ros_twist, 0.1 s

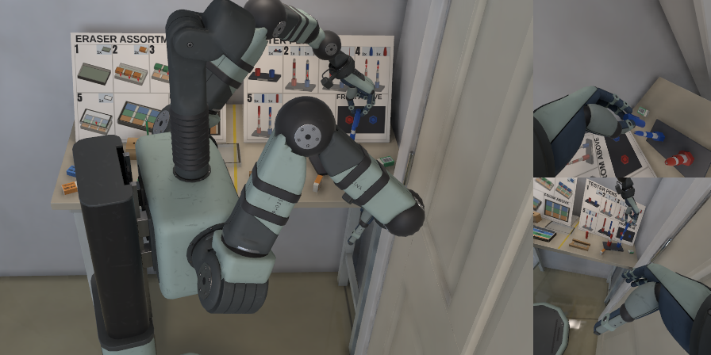R 373 -75 230, -34 24 -91, 65 76 -4, 81, tips 13 -10 103, 18 89 104, 3 89 105, -11 90 102. L 551 336 195, 0 -1 -100, -95 32 0, 8, tips 12 -29 104, 21 -50 106, 5 -49 105, -9 -35 49. Base. Camera -111 -895 1158, 25 71 -66, 96 -29 4

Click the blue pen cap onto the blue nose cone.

right_twist: {linear: {x: 0.000, y: 0.000, z: 0.000}, angular: {x: 0.00, y: 0.00, z: 0.00}}
right_gripper: {position: 0.081}
right_thumb: {thumb_x: 0.000, thumb_y: 0.000, thumb_z: 0.000}
right_index: {index_x: 0.000, index_y: 0.000, index_z: 0.000}
right_middle: {middle_x: 0.000, middle_y: 0.000, middle_z: 0.000}
right_ring: {ring_x: 0.000, ring_y: 0.000, ring_z: 0.000}
left_twist: {linear: {x: 0.011, y: 0.076, z: 0.003}, angular: {x: 0.02, y: 0.03, z: 0.48}}
left_gripper: {position: 0.000}
left_thumb: {thumb_x: 0.000, thumb_y: 0.000, thumb_z: 0.000}
left_index: {index_x: 0.000, index_y: 0.000, index_z: 0.000}
left_middle: {middle_x: 0.000, middle_y: 0.000, middle_z: 0.000}
left_ring: {ring_x: 0.000, ring_y: 0.000, ring_z: 0.000}
cmd_vel: {linear: {x: 0.000, y: 0.000}, angular: {z: 0.00}}
